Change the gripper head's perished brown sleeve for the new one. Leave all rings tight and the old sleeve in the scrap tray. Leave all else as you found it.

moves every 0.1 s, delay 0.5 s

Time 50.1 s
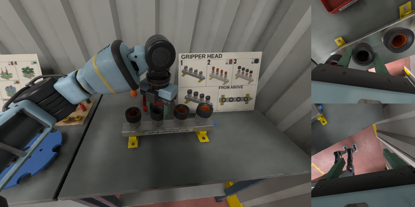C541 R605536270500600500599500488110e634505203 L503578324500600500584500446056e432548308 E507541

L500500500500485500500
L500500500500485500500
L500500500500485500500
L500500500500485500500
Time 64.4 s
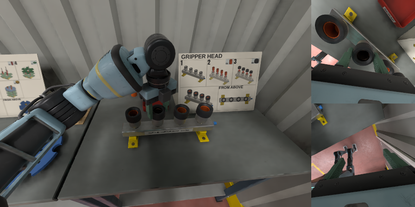C541 R605536270500600500599500488110e634505203 L503578324501600500579500562056e435556308 E507541

hold
hold
hold
L500499500
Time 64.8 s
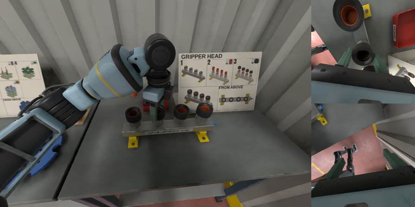C541 R605536270500600500599500488110e634505203 L503578324500600500540500592056e435556308 E507541

Le498495500
hold
L500500500
hold
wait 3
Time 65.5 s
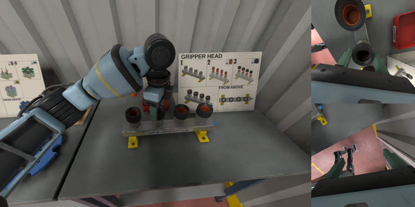C541 R605536270500600500599500488110e634505203 L503578324501600500539500592056e434555308 E507541

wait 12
L500500500500500500515
hold
hold
hold
hold
hold
hold
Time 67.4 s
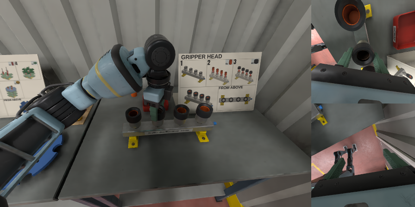C541 R605536270500600500599500488110e634506203 L503578324501600500539500592058e434555308 E507541

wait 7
L500500500500507500500
L500500500500519500500
L500500500500528500500
L500500500500530500500
L500500500500530500500
L500500500500531500500
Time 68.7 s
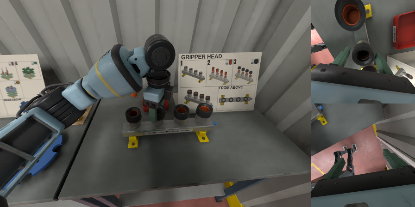C541 R605536270500600500599500488110e634506203 L503578324501600500540500592071e434555308 E507541

L499500500500531500500
L499500500500530500500
L500500500500530500500
L500500500500530500500
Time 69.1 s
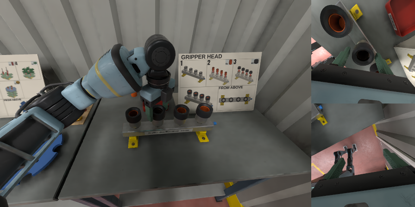C541 R605536270500600500599500488110e634506203 L503578324501600500569500572071e434555308 E507541

L500500500500531500500
L500500500500531500500
L500500500500530500500
L500500500500530500500
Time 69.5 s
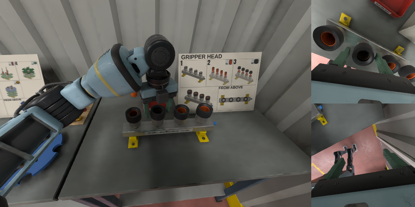C541 R605536270500600500599500488110e634506203 L503578324501600500596499528071e434554308 E507541

L500500500500531500500
L500500500500531500500
L500500500500530500500
L500500501500531500500
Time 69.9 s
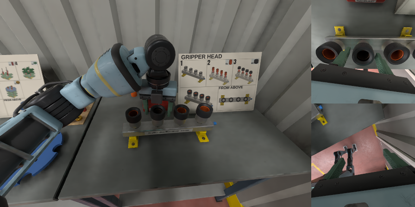C541 R605536270500600500599500488110e634506203 L503578324500600500598499482071e434553308 E507541

L500500501500531501500
L500500500500530501500
L500500499500530500500
L500500499500531500500
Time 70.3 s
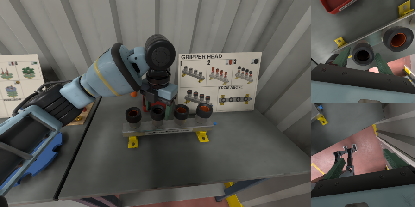C541 R605536270500600500599500488110e634506203 L503578324500600499580499440071e434553308 E507541

L500500500500531500500
L500500500500531500500
L500500500500530500500
L500499500500530500500
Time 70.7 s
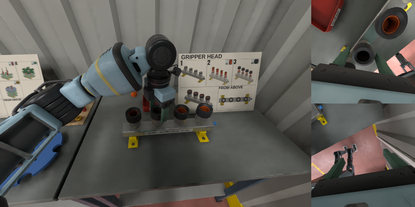C541 R605536270500600500599500488110e634506203 L503578324499600499544500410071e434552308 E507541

L500499500500530500500
L500500501500524500500
L500501501500512500500
hold
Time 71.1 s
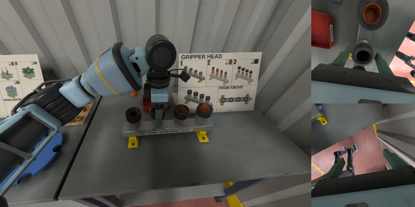C541 R605536270500600500599500488110e634506203 L503578324499600500499500400071e434552308 E507541

hold
L500500499
hold
hold
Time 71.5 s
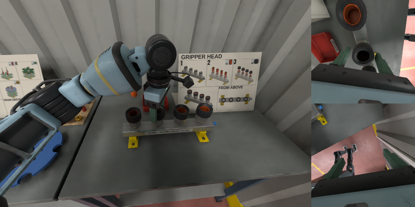C541 R605536270500600500599500488110e634506203 L503578324499600500461500408071e433552308 E507541

hold
L500500500500500500492
hold
L500500500500500500492
L500500500500500500492
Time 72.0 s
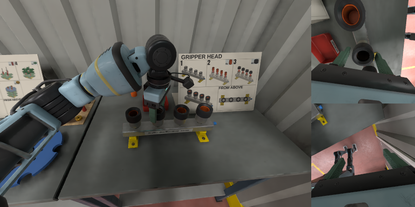C541 R605536270500600500599500488110e634506203 L503578324499600500461500408071e433552308 E507541

L500500500500500500492
L500500500500500500492
hold
hold
hold
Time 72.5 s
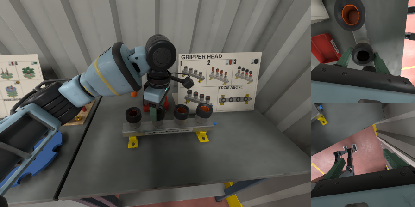C541 R605536270500600500599500488110e634506203 L503578324499600500461500408060e433552308 E507541

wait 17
L500500500500491500500
L500500500500475500500
L500500500500464500500
L500500500500461500500
L500500500500460500500
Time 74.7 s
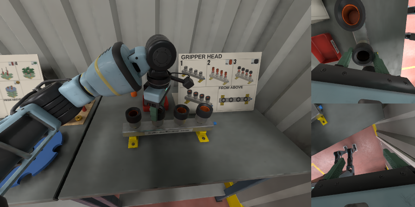C541 R605536270500600500599500488110e634506203 L503578324499600500461500408056e433552308 E507541

L500500500500460500500
L500500500500461500500
L500500500500461500500
L500500500500460500500
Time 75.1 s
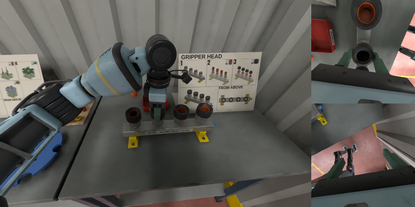C541 R605536270500600500599500488110e634506203 L503578324499600500499500400056e434552308 E507541

L500500500500460500500
L500500500500460500500
L500500500500460500500
L500500500500460500500
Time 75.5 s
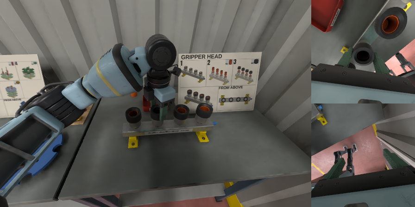C541 R605536270500600500599500488110e634506203 L503578324499600499556500417056e435554308 E507541

L500500500500461500500
L500500500500461500500
L500500500500460500500
L500500500500460500500
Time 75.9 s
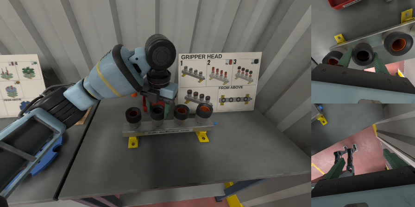C541 R605536270500600500599500488110e634506203 L503578324500600499593500463056e435556308 E507541

L500500500500460500500
L500500500500461500500
L500500500500461500500
L500500500500461500500
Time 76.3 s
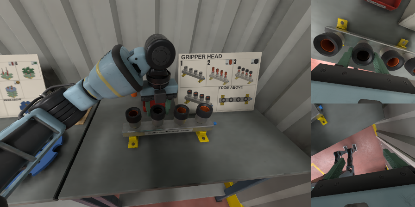C541 R605536270500600500599500488110e634506203 L503578324500600499598500522056e435556308 E507541

L500500500500469500500
L500500500500485501500
hold
L500500500500500500500
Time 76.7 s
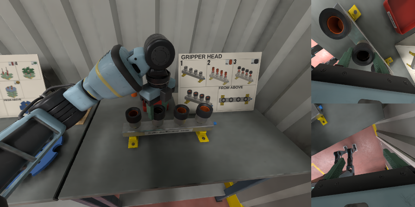C541 R605536270500600500599500488110e634506203 L503578324501600500569500573056e435556308 E507541

hold
L500500500500500500500
hold
L500499500e499495500
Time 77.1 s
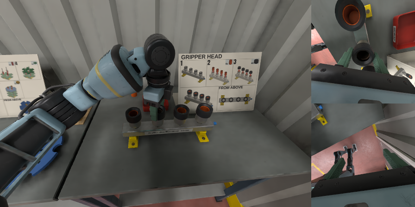C541 R605536270500600500599500488110e634506203 L503578324501600500538500592056e435556308 E507541

hold
L500500500
hold
hold
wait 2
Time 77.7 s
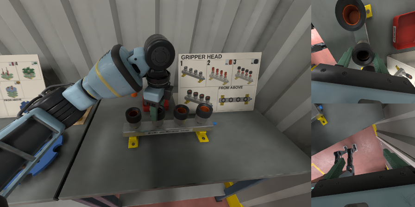C541 R605536270500600500599500488110e634506203 L503578324501600500538500592056e434555308 E507541

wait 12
L500500500500500500515
hold
hold
hold
hold
hold
hold
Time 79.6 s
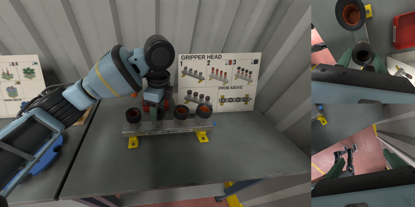C541 R605537270500600500599500488110e634506203 L503578324501600500538500592057e434555308 E507541

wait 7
L500500500500506500500
L500500500500518500500
L500500500500527500500
L500500500500530500500
L500500500500531500500
L500500500500531500500
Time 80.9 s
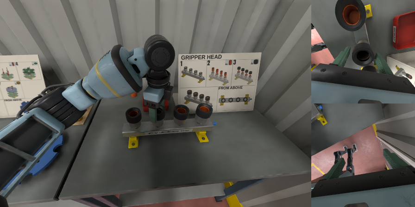C541 R605537270500600500599500488110e634506203 L503578324501600500538500592071e434555308 E507541

L500500500500530500500
L500500500500530500500
L500500500500530500500
L499500500500530500500
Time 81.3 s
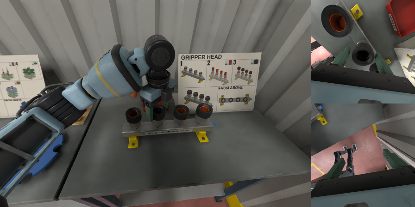C541 R605537270500600500599500488110e634506203 L503578324501600500572500569071e434555308 E507541

L499500500500531500500
L500500500500531500500
L500500500500531500500
L500500500500530500500
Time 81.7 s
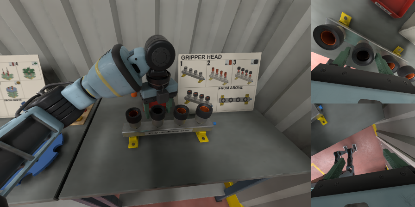C541 R605537270500600500599500488110e634506203 L503579324501600500596500530071e434554308 E507541

L500500500500530500500
L500500500500531500500
L500500500500531500500
L500500500500530500500
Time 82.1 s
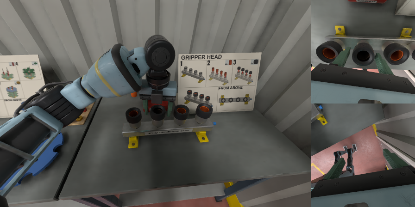C541 R605537270500600500599500488110e634506203 L503579324500600499599499483071e434554308 E507541

L500500500500531500500
L500500500500531500500
L500500500500531500500
L500500500500530500500
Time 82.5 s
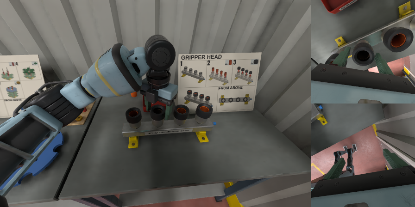C541 R605537270500600500599500488110e634506203 L503578324500600499584499446071e434553308 E507541

L500500500500530500500
L500500500500531500500
L500500500500531500500
L500500500500530500500
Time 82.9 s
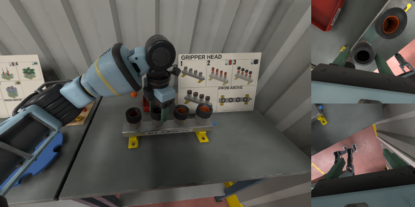C541 R605537270500600500599500488110e634506203 L503578324500600499546499411071e434553308 E507541

L500500500500530500500
L500499500500525500500
L500499500500513500500
hold
